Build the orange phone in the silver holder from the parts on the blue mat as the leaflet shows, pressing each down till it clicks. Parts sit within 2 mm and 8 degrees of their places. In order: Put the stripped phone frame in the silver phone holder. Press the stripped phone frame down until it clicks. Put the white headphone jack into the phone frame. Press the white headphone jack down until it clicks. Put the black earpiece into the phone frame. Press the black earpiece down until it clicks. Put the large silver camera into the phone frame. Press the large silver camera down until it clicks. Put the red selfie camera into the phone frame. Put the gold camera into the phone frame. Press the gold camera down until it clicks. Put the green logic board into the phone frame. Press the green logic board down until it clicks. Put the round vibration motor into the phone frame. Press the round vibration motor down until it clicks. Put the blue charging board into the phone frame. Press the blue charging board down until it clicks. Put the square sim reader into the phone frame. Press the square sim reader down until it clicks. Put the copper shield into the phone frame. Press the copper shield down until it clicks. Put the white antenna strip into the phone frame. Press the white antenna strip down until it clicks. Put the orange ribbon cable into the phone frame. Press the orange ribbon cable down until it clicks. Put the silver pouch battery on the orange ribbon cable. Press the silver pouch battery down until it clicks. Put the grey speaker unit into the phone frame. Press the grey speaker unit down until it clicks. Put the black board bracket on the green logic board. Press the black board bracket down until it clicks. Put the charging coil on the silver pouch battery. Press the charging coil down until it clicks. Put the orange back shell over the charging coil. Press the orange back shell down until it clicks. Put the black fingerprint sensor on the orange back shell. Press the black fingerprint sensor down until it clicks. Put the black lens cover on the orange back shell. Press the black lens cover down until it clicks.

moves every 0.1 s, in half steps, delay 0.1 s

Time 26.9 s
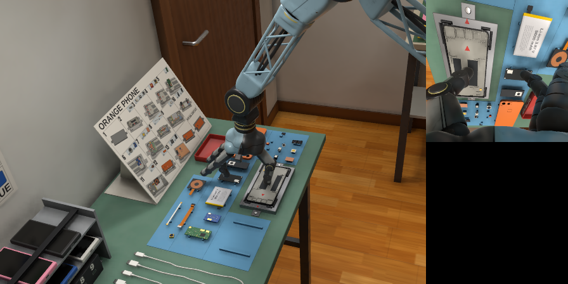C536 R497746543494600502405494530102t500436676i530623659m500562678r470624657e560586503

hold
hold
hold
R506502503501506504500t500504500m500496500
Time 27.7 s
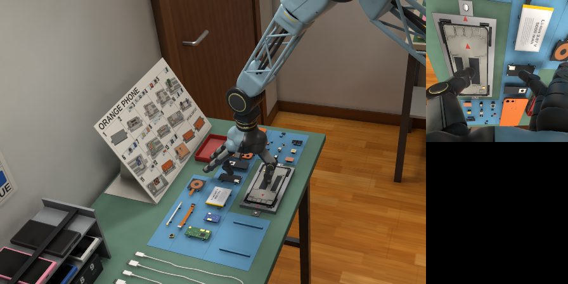C536 R499746545495600502409495541091t500441676i530623659m500556678r470624657e560585502

R543498558496574496500t500506500m500488491
R548500564496578496500t500506499m500488487
R548500564497578497500t500508494m500490486
R546498564496578498500t500510488m500490490
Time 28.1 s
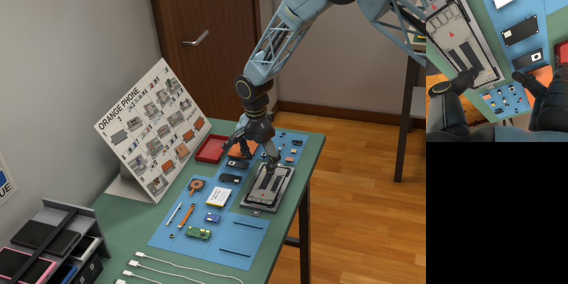C536 R507745556498600501437498577070t500449676i530623659m500542672r470624657e559587503

R546498564494578497500t500511484m500490495
R546502564494578500500t500511487m500490499
R546506561494576500500t500509492m500490500
R540510553496566501500t500506497m500489500
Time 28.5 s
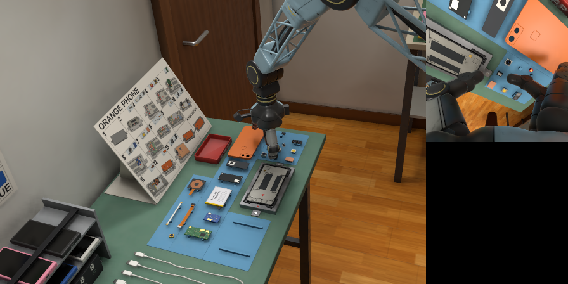C536 R518745571500600497500503600042t500463661i530623659m500528660r470624657e560591507

R530516541497552500500t500504500m500494500
R517522525500534500500t500504501m500495500
R509522513500518500500t500504501
R505514506t500506501
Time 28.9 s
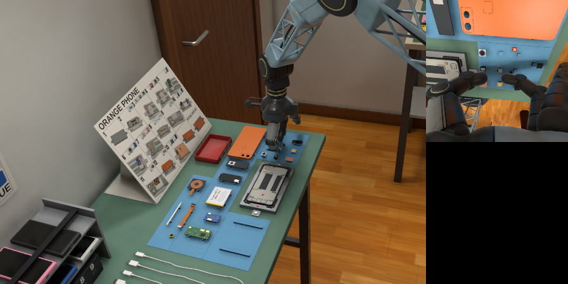C536 R525748581498600495539505592026t500469657i530623659m500519660r470624657e560596511

Rt500506500
Rt500506500
Rt500505500
R500502500t500505500
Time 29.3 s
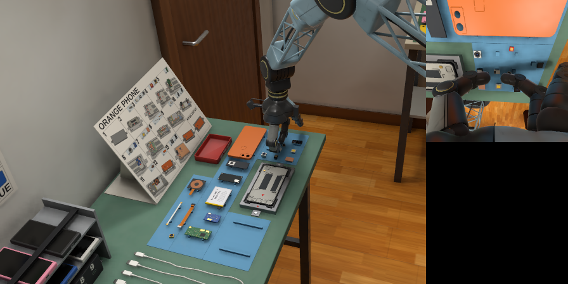C536 R526750581498600495542505591019t500475658i530623659m500517660r470624657e560597512

R500508500500498500500t500501499m500498499
R499514501500496500500t500502498i500499500m500495497r500496503
R500516503t500502500i500502498m500500499r500501500
R501514501i500503497m500501500
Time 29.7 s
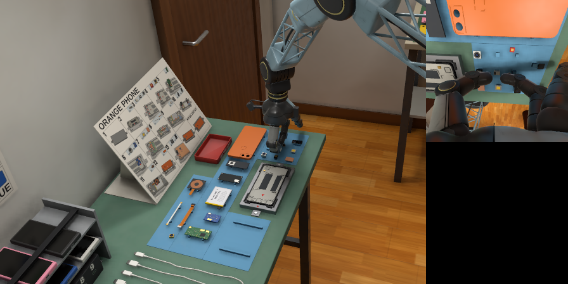C536 R525752581498600495541505591014t500479658i530622659m500516660r470624658e560598513

R501508499
R500504497t500501500
R500502500i500505496m500501501
hold
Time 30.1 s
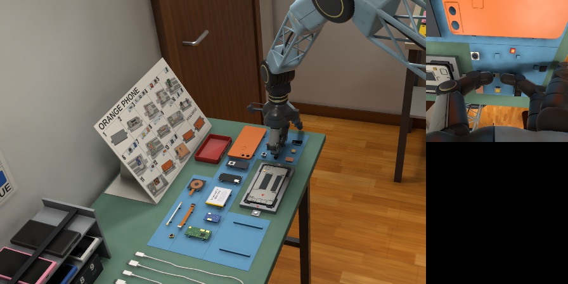C536 R526754581498600495540505591012t500481658i530622660m500516659r470625657e560600513

R500500500i500503497
hold
Rt500502500m500498500
Rt500505500m500495500
hold
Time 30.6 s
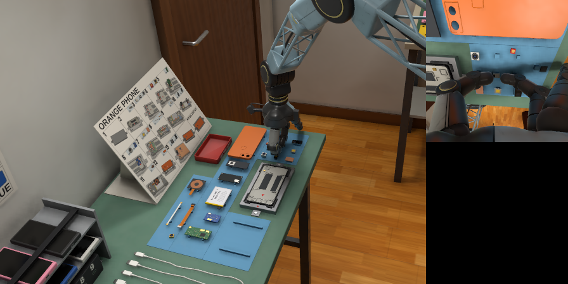C536 R526754581498600495540505591013t500481658i530625656m500517660r470625657e560600513

Rt500505500m500495500
Rt500500499i500499501m500499499
Ri500496503m500498498r500497503
R500500500i500494505r500494505
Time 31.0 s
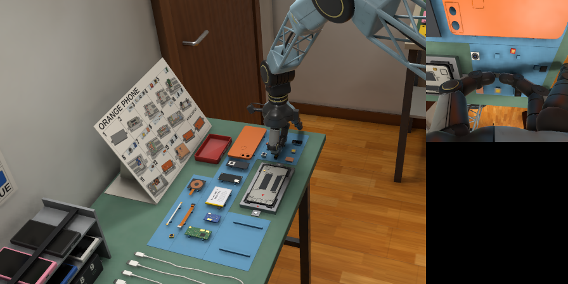C536 R526754581498600495540505591006t500484659i530625656m500514661r470625657e560600513

R500490497t500501499i500493505m500497499r500493506
R498478491t500502499i500495504
R488466475i500496503r500496503
R478462452503498500500
